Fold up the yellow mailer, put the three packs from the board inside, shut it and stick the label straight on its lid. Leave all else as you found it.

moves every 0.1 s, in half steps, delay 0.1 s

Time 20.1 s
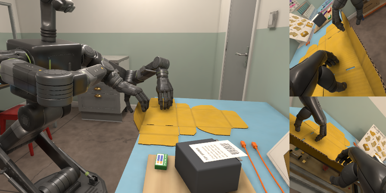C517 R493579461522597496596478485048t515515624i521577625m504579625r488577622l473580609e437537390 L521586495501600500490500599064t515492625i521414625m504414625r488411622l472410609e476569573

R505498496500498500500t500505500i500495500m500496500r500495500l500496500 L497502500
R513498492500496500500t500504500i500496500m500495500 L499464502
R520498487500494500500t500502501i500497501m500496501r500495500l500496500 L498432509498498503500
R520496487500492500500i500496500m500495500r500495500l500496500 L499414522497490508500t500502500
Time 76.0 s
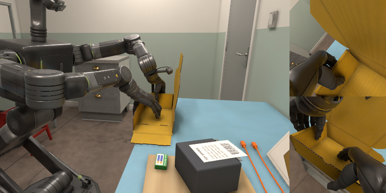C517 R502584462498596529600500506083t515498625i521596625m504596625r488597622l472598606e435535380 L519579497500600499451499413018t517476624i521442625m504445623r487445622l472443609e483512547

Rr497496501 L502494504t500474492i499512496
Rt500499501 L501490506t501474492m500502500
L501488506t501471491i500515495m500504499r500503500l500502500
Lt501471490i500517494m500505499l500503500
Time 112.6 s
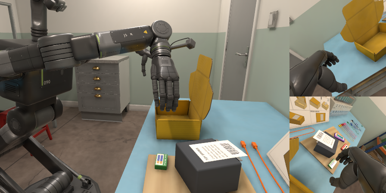C517 R519549390500600500512500401055t515512624i521582625m504582625r487583622l473586609e440512392 L510547511511598483404514522070t515496625i521411626m504411625r487410621l473410609e450516597

R476486388r500507500 L497496498
R463494393m500504500
R450498396e449500427
R445500397e444500428
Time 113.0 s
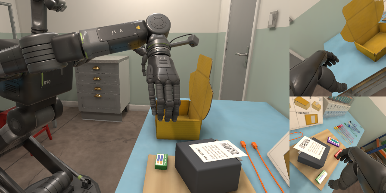C517 R515546368500600500512500401070t515505624i521590626m504590625r487590622l473589609e434512380 L510547511511598483404514522070t515496625i521411626m504411625r487410621l473410609e450516597

R440498396e441500431
R440500400e444506438
R440498403e442504444
R436496405
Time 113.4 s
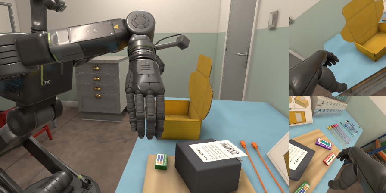C517 R504547348500600500512500401071t515504624i521590625m504590625r487590622l473589609e422512366 L510547511511598483404514522070t515496625i521411626m504411625r487410621l473410609e450516597

R434498408
R431498409
R430504413
R426512418
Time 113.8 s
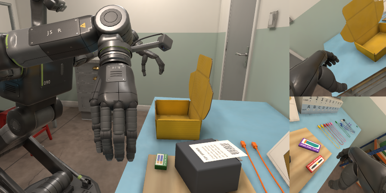C517 R491547330500600500512500401071t515504624i521590625m504590625r487590622l473589609e409514356 L510547511511598483404514522070t515496625i521411626m504411625r487410621l473410609e450516597

R423518420e432510464
R420520420
R438514439500502500500
R467508471
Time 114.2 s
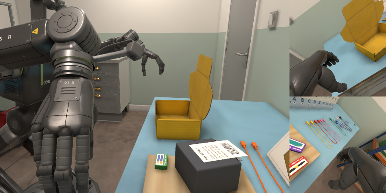C517 R478550315500600500512500401071t515504624i521590625m504590625r487590622l473589609e395516349 L510547511511598483404514522070t515496625i521411626m504411625r487410621l473410609e450515597

hold
hold
hold
hold
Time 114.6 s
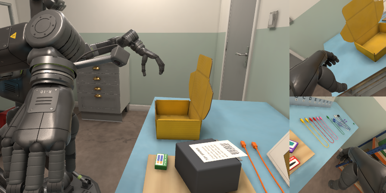C517 R473551309500600500511500401071t515504624i521590625m504590625r487590622l473589609e392517348 L510547511511598483404514522070t515496625i521411626m504411625r487410621l473410609e450515597

hold
hold
R500496503
hold
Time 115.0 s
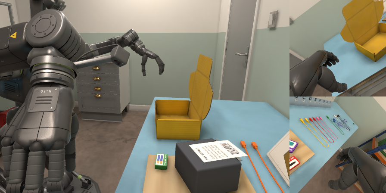C517 R472551309500600500511500401071t515504624i521590625m504590625r487590622l473589609e392517348 L510547511511598483404514522070t515496625i521411626m504411625r487410621l473410609e450515597

hold
hold
B501499502
B504491511
B511479526
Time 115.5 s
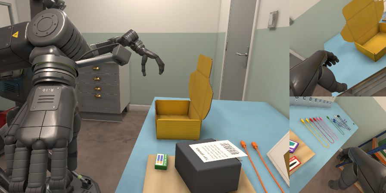C517 R474551310500600500511500401071t515504624i521590625m504590625r487590622l473589609e392517348 L510547512511598483403514522070t515496625i521411626m504411625r487410621l473410609e450515597

B518466543
B523456555
B525452560
B526453560
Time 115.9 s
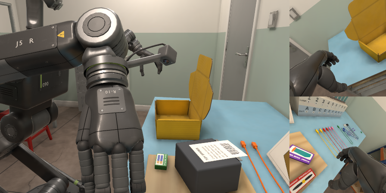C517 R499551307500600500525500403071t515504624i521590625m504590625r487590622l473589609e411517336 L508547512513598485401514508070t515496625i521411626m504411625r487410621l473410609e439515590

B523458553
B518467542
B511480527
hold
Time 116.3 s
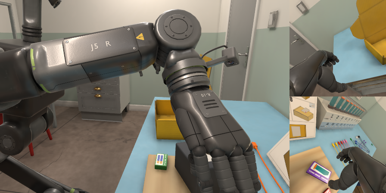C517 R528552309500600500539501408071t515504624i521590625m504590625r487590622l473589609e438517324 L506547513515598487401514493070t515496625i521411626m504411625r487410621l473410609e424515579

hold
hold
hold
hold
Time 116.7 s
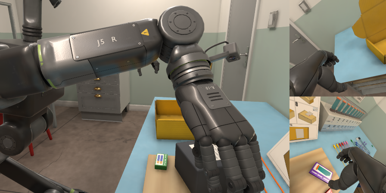C517 R529550311500600500540500408071t515504624i521590625m504590625r487590622l473589609e441517323 L505547515515598487401515492070t515496625i521411626m504411625r487410621l473410609e422515579

hold
hold
hold
hold
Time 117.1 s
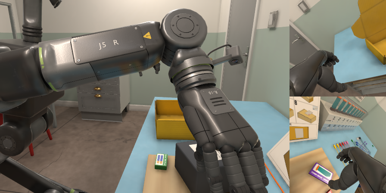C517 R529551310500600500540500408071t515504624i521590625m504590625r487590622l473589609e441517323 L505547514515598487401514493070t515496625i521411626m504411625r487410621l473410609e422515578

hold
hold
R506540499500502500500
R510580500500504500500
R508604499
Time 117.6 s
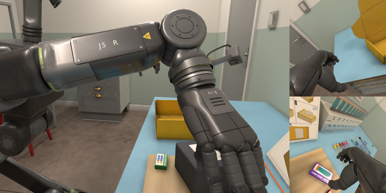C517 R529553310500600500539500408071t515504624i521590625m504590625r487590622l473589609e441518323 L505547514515598487401514493070t515496625i521411626m504411625r487410621l473410609e422515578

R507596498500502500500
R501588498500502500500
R498578499e502524501
R497562500
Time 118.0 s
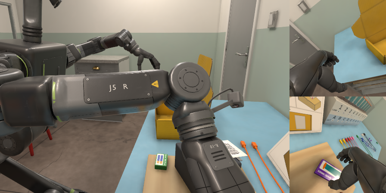C517 R531571310500600500538500407071t515504624i521590625m504590625r487590622l473589609e442526323 L505547514515598487401514493070t515496625i521411626m504411625r487410621l473410609e422515578

R497542500
R499522502
hold
hold
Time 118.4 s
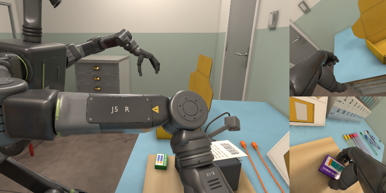C517 R531583310500600500537500407071t515504624i521590625m504590625r487590622l473589609e442529323 L505547514515598487401514493070t515496625i521411626m504411625r487410621l473410609e422515578

R497496500t500505500i500498500m500497500r500497500l499499500
Rt500511500i500492500m500492500r500492500l499494500
Rt500514500i500488500m500488500r500488500l499491500
Ri500488500m500488500r500488500l500493499
Rt500499500i500499500m500499500r500495500l500499499
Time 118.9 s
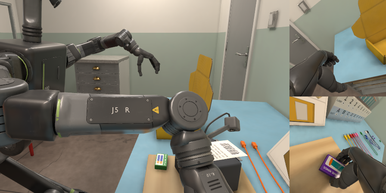C517 R531583310500600500537500407054t515514624i521582626m504582625r487582622l472581610e442529323 L505547514515598487401514493070t515496625i521411626m504411625r487410621l473410609e422515578

Rt500509500i500498500m500500499r500499500l500499500
Rt501521497i500494499m500499499r500499500
Rt501528494i500488498m500494499r501498499l500499500
Rt501525495
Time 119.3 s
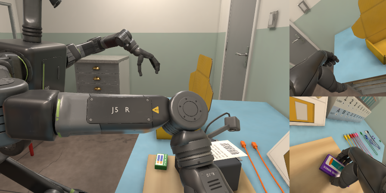C517 R531583310500600500537500407051t516515624i521581626m504581625r487580622l472579609e442529323 L505547514515598487401514493070t515496625i521411626m504411625r487410621l473410609e422515578

Rt501525495i500484498m500490499l500498500
R497494500
R497476500t500525494
R497452500r500497500
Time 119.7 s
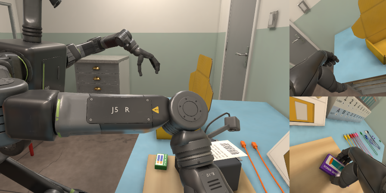C517 R531583310500600500537500407049t516516624i521580625m504580625r488580621l472577609e442529323 L505547514515598487401514493070t515496625i521411626m504411625r487410621l473410609e422515578

R499420502
R497396500
R497384500e504456505
R497394500e502456507
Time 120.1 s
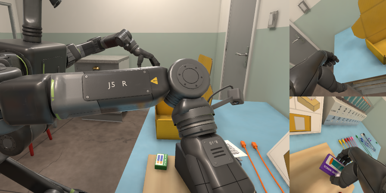C517 R531567310500600500537500407049t515516624i521580625m504580625r488580622l472576609e442524323 L505547514515598487401514493070t515496625i521411626m504411625r487410621l473410609e422515578

R497430500
hold
R498494499
hold
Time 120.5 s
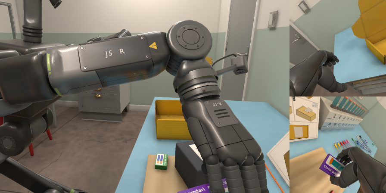C517 R531555310500600500537500407049t515516624i521580625m504580625r488580622l472576609e442518324 L505547514515598487401514493070t515496625i521411626m504411625r487410621l473410609e422515578

hold
R512474541500490500500
R527450580500480500500
R536438606498474499500
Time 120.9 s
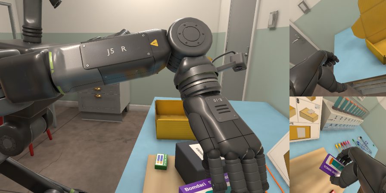C517 R532553314500600501541501409049t515516624i521580625m504580625r488580622l472576609e443518324 L505547514515598487401514493070t515496625i521411626m504411625r487410621l473410609e422515578

R531446605498474499500
R524466612500472500500e527480530
R513486617500470500500e524486525
R491498616500470500500e513498512
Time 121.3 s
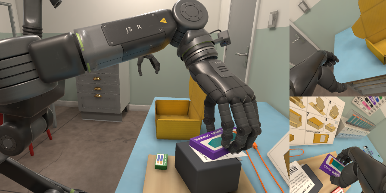C517 R538544333500600500555500417049t515516624i521580625m504580625r488580622l472576609e450514331 L505547514515598487401514493070t515496625i521411626m504411625r487410621l473410609e422515578

R470502610500472500500e500502500
R448500603503474500500e490500490
R434496598502474501500e487498488
R436494599502474501500e497496498
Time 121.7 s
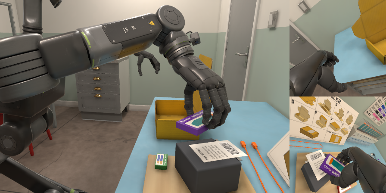C517 R534545356500600499571499429049t515516624i521580625m504580625r488580622l472576609e450513331 L505547514515598487401514493070t515496625i521411626m504411625r487410621l473410609e422515578

R447494605502472501500e507496508
R462494611502472501500e520492523
R473498617502470501500e533492537
R488498620500468500500e540490547
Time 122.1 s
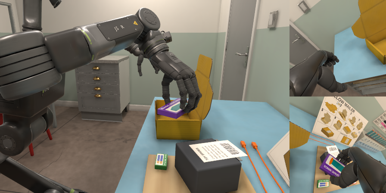C517 R523544380500600500584500446049t515516624i521580625m504580625r488580622l472576609e451512332 L505547514515598487401514493070t515496625i521411626m504411625r487410621l473410609e422515578

R498500620500466500500
R508502620502466501500
R514502618502466501500
R522502618500466500500e543496572
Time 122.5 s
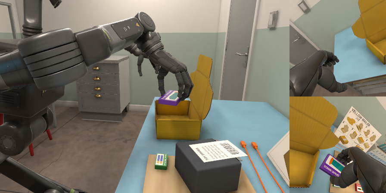C517 R524545404500600500594500466049t515516624i521580625m504580625r488580622l472576609e459511343 L505547514515598487401514493070t515496625i521411626m504411625r487410621l473410609e422515578

R526500616501466498500e540492577
R528500616501468498500
R527504615501472498500
R516528606501480498500
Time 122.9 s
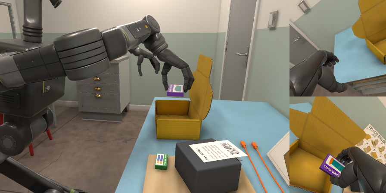C517 R529545428500600499599500489049t515516624i521580625m504580625r488580622l472576609e468510358 L505547514515598487401514493070t515496625i521411626m504411625r487410621l473410609e422515578

R504554595501488498500
R494576585
R493584572e517538560
R495582544t499526494i499485498m501491498e509534534
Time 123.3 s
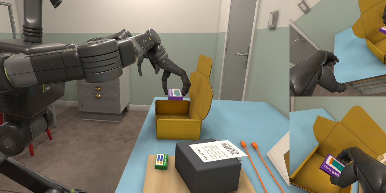C517 R530557447500600499600500496049t515516624i521580625m504580625r488580622l472576609e473515373 L505547514515598487401514493070t515496625i521411626m504411625r487410621l473410609e422515578

R496578515
R498574499
R499574494
R500566497
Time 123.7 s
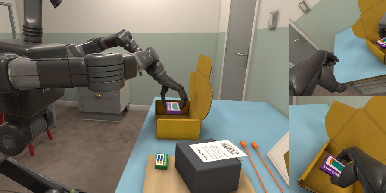C517 R530573451500600500600500496049t514516624i521580625m504580625r488580622l472576609e475523378 L505547514515598487401514493070t515496625i521411626m504411625r487410621l473410609e422515578

R498556496
R497544498
R498534496
hold
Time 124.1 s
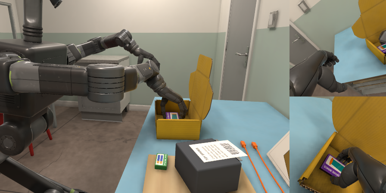C517 R530584451500600500600500496049t514516624i521580625m504580625r488580622l472576609e475530377 L505547514515598487401514493070t515496625i521411626m504411625r487410621l473410609e422515578

R498504499e500498503
Rt501526494
hold
hold
